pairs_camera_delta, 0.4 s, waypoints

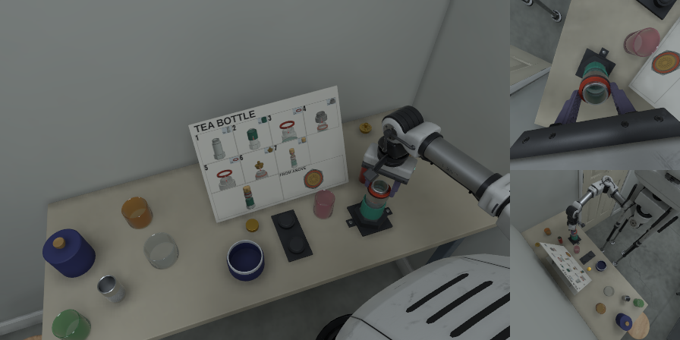R 320 42 954, 6 61 79, -84 -39 37, 54. Base. Camera 951, -6 -61 -79

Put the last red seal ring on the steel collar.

position x=+0 y=+0 z=+1 rotation rx=+0.0 ry=-0.1 rz=+0.0 grip=+17 | base forward=+0 left=+0 turn_left=+0.0
